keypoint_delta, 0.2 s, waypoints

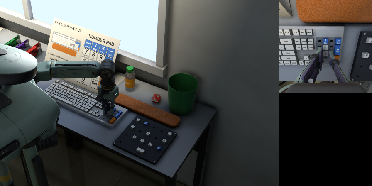R -132 1323 1413, 0 100 0, 86 0 -52, 16. Base. Camera 2169, 1 65 76, 100 -1 0

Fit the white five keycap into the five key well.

R502505501503500497496500502 B500500500
